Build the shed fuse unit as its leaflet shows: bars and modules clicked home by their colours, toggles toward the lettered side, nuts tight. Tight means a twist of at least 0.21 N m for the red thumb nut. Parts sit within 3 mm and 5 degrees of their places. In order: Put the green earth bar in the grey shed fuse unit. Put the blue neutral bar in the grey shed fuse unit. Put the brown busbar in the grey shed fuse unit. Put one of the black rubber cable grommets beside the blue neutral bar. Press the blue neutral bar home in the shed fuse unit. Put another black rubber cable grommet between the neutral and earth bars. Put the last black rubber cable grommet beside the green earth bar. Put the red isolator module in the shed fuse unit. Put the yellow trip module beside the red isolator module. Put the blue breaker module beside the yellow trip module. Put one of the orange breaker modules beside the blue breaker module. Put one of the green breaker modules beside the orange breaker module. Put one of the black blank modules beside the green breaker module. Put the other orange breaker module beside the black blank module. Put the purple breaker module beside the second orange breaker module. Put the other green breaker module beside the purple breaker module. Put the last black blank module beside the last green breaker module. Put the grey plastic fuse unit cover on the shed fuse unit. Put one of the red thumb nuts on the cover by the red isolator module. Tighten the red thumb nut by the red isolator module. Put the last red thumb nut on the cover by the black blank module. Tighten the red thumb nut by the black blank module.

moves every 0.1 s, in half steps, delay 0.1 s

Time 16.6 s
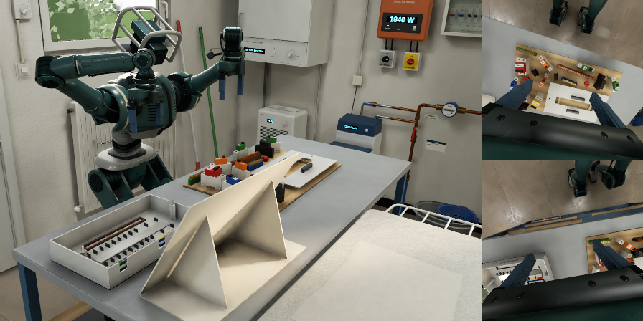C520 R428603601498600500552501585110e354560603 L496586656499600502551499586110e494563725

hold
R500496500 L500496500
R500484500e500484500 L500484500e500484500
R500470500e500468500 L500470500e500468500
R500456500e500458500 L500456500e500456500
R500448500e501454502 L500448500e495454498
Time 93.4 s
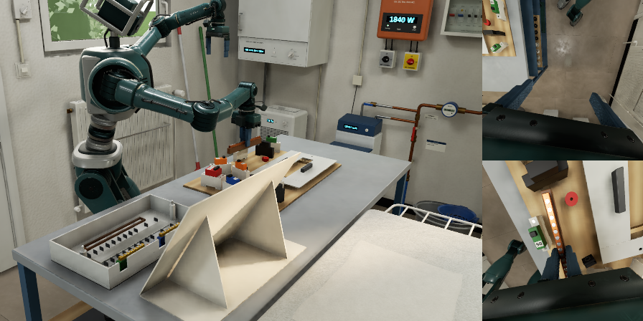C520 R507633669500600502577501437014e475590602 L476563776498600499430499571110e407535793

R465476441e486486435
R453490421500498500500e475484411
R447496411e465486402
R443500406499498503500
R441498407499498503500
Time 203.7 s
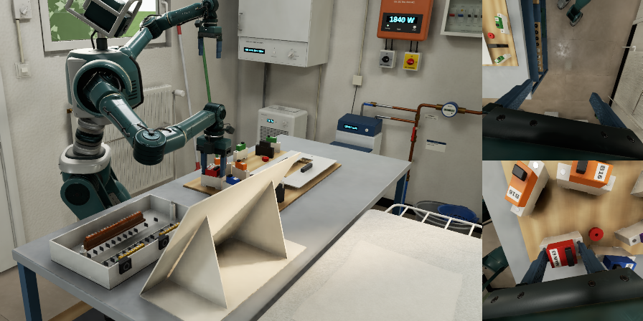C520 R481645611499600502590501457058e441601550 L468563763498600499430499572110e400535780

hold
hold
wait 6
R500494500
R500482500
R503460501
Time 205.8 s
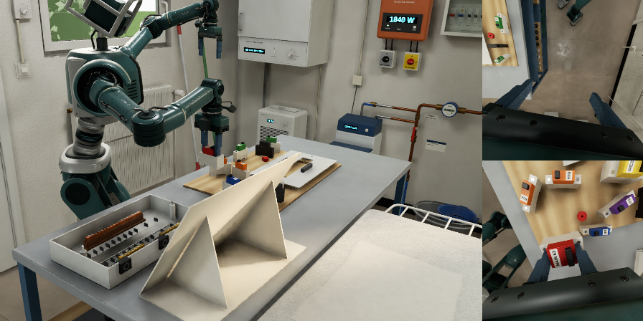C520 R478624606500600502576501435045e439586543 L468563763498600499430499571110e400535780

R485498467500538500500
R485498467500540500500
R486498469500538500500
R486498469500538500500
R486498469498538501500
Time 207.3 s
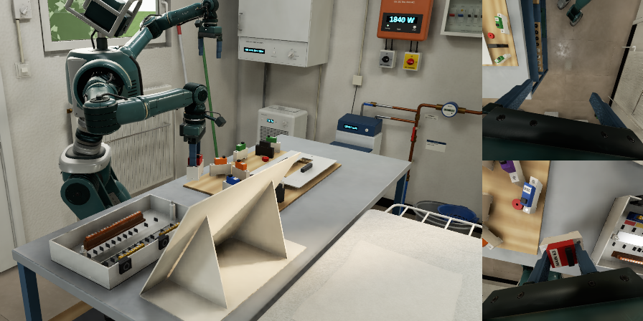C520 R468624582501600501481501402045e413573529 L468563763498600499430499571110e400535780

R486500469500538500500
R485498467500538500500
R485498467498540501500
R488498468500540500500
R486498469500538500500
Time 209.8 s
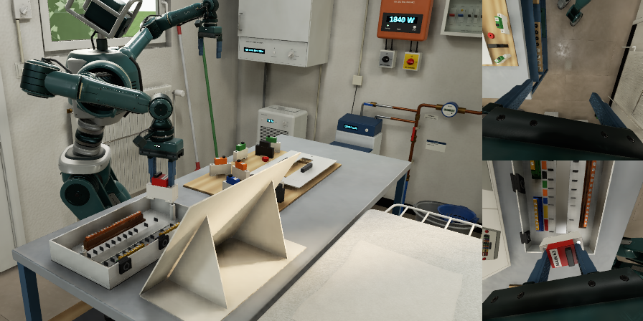C520 R452626539500600499407501538045e378552531 L468563763498600499430499571110e400535780

R487552477500528500500
R492552486500518500500e507510495
R496544491500510500500
R499532498
R500520500
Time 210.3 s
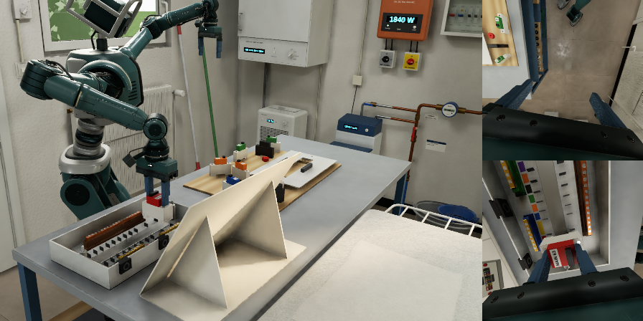C520 R449639534500600499416500554045e380553530 L468563763498600499430499572110e400535780

hold
R500500500
hold
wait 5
R501500502500502500500
R501502504
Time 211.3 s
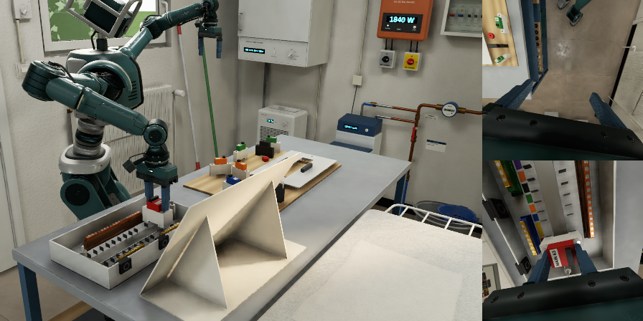C520 R449641534500600498416500554045e380554530 L468563763498600499430499571110e400535780

R503502503
R503502503
hold
R501500502
hold
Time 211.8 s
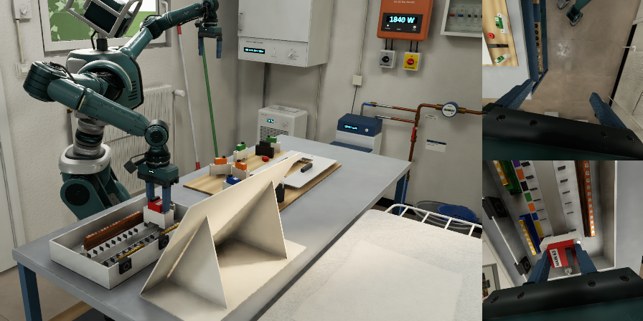C520 R450642535500600499416500555045e381554530 L468563763498600499430499571110e400535780

R500502500
R500504500
R500506500
R500506500
hold
hold
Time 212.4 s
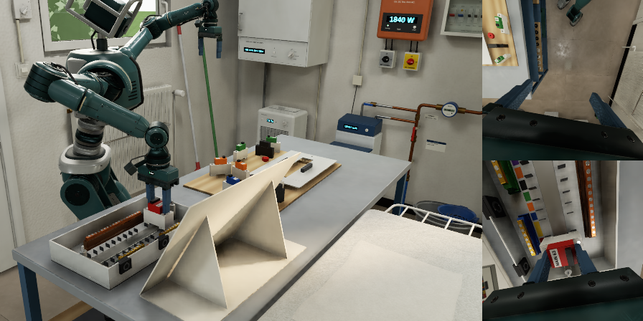C520 R450643535500600499416500555045e382554530 L468563763498600499430499571110e400535780

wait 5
R500500500
R500502500
hold
R500504500
R500506500
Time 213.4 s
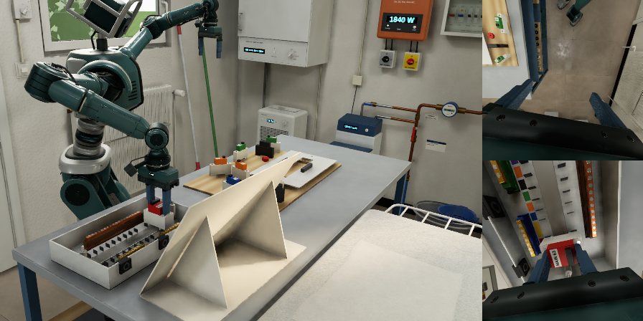C520 R450644535500600499416500555045e382555530 L468563763498600499430499572110e400535780

R500508500
R500508500
R500510500
R500512500
R500514500
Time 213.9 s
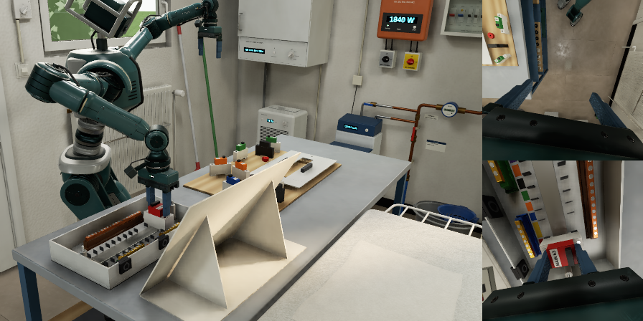C520 R450645535500600498416501555045e383555530 L468563763498600499430500572110e400535780

R500516500
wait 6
R500510500
R500506500
R500502500
R500498500
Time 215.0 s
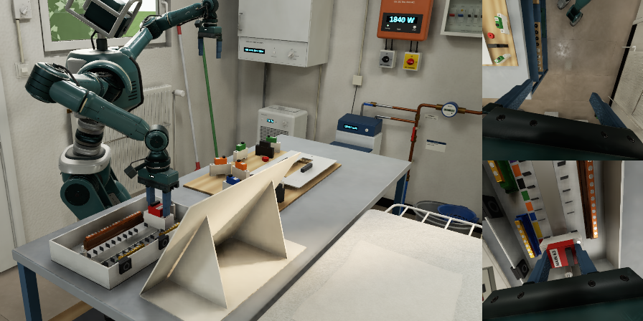C520 R450645535500600498416501555045e383555530 L468563763498600499430499571110e400535780

R500496500
hold
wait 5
R500496500500500500514
R500496500500500500511
hold
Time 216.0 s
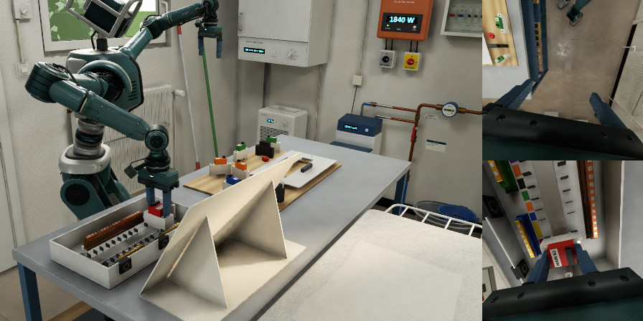C520 R450644534500600498416501555055e382554530 L468563763498600499430499572110e400535780

hold
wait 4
R500494500
R500482500
R500466500
R503454501500498500500
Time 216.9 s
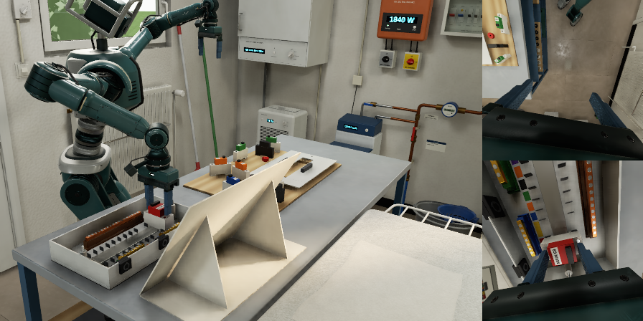C520 R450642534500600498416501555056e381553530 L468563763498600499430499571110e400535780

R509458507500492500500
R516468513500486500504
R525484521500476500500e514516492
R531494525500470500500
R535500530500466500497
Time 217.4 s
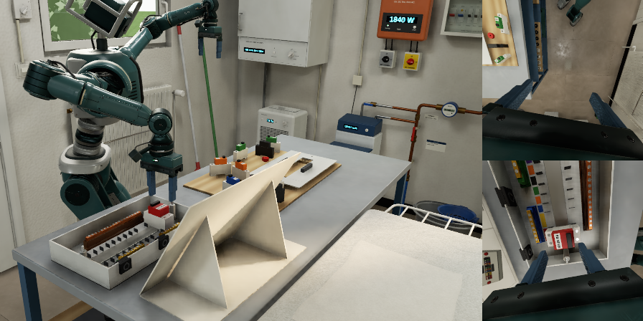C520 R454634538500600498410501543060e383555529 L468563763498600499430499572110e400535780

R538502533500462500500
R539500535500462500500
R539500535500462500500
R539500535500462500500
R540502532500462500500
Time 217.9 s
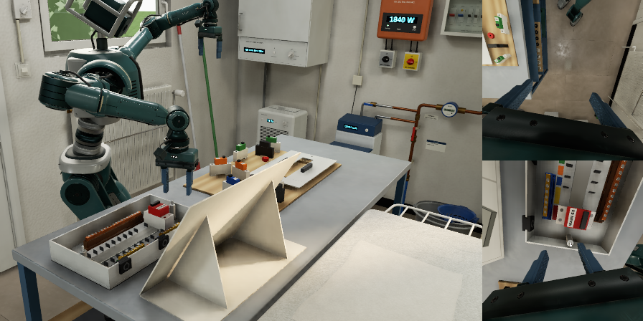C520 R464634547501600498401501511057e393561527 L468563763498600499430499571110e400535780

R541502534500462500500
R541502534500464500505
R538500533500464500500
R538500533500462500497
R540498532502462499500
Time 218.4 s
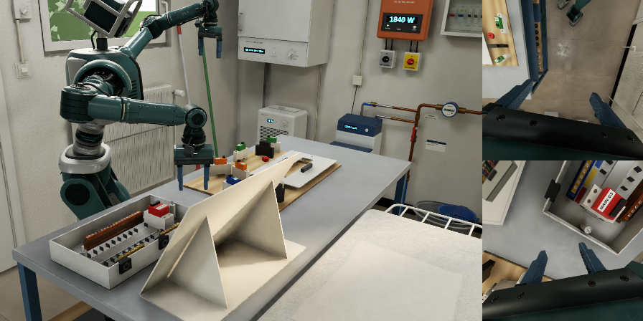C520 R474634556501600499403500477062e405569528 L468563763498600499430499571110e400535780

R541500534502462499500
R539500535500462500500
R539500535500462500503
R541500534500462500500
R541500534499462498495
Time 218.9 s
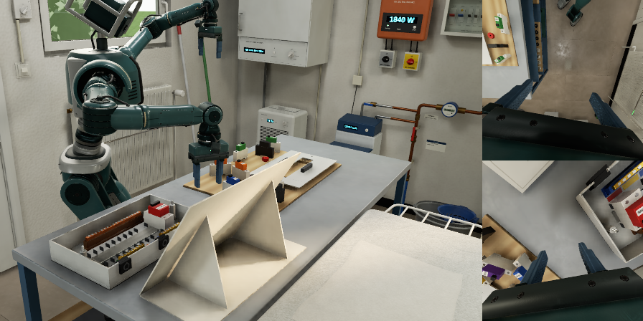C520 R484634565501600500416500445065e418578531 L468563763498600499430499571110e400535780

R541500534499462498500
R538500533500464500500
R538500533500464500500
R540502532500462500500
R540502532500462500500e541512525
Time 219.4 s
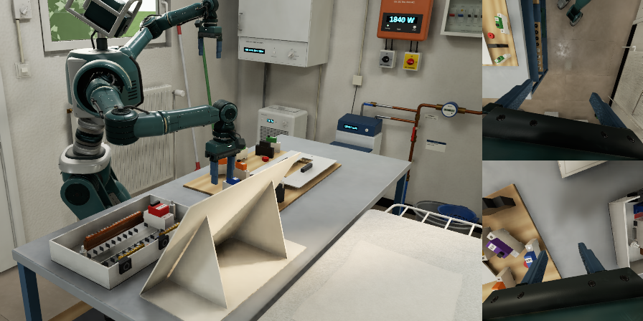C520 R494634574501600500440501420060e430584537 L468563763498600499430499572110e400535780

R538502533500462500505
R538500533499462498500
R538502533502462499500
R541500534502462499497
R541500534500462500500
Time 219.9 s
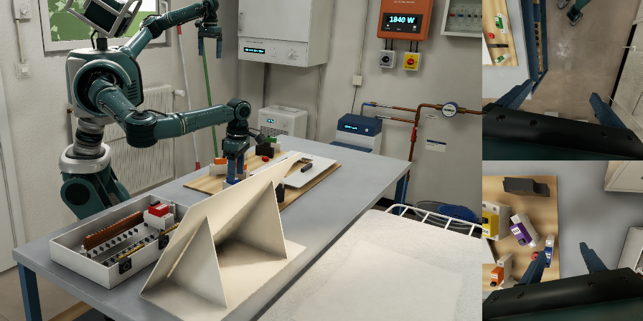C520 R504634583501600501471501404065e441587545 L468563763498600499430499571110e400535780

R540500532499464498500
R541500534499462498500
R539500535500462500500
R539500535500462500500
R540498532500464500500
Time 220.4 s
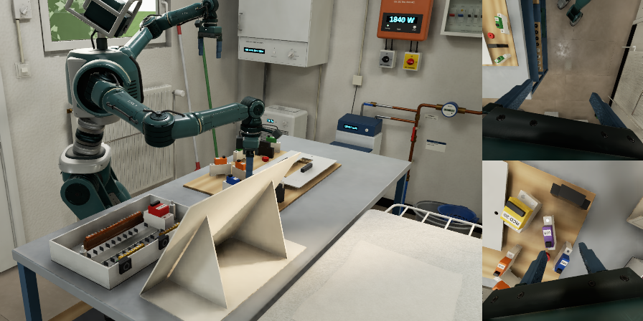C520 R513634592500600501505501400062e451588554 L468563763498600499430499571110e400535780

R541498534499462498504
R539500535499462498500
R539500535502462499500
R540502532502462499500
R537506531500464500500
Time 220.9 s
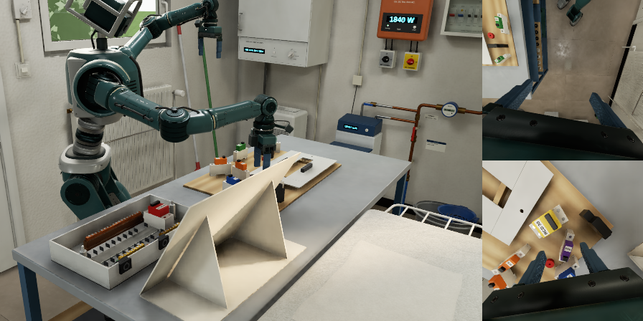C520 R523634600500600502539502408066e459587566 L468563763498600499430499571110e400535780

R535512530499466498500
R530514527499472498500
R522510517500480500503
R515504511500486500500
R506500504500494500495
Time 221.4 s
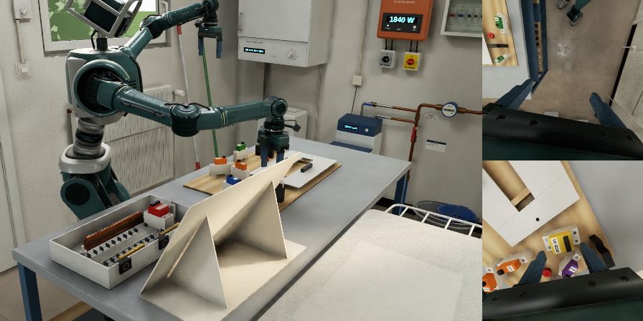C520 R531637606499600502560502420069e464587576 L468563763498600499430499571110e400535780

hold
hold
hold
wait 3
R501504502500500500503
R503510501500500500497
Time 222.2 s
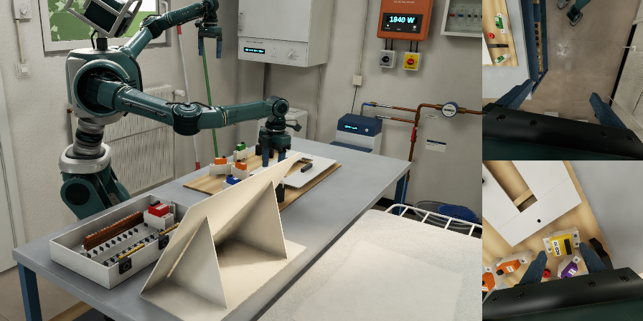C520 R531637606499600502562502421064e464587576 L468563763498600499430499571110e400535780

R501518502
R501526502
R500530500
R500530500
R499522498
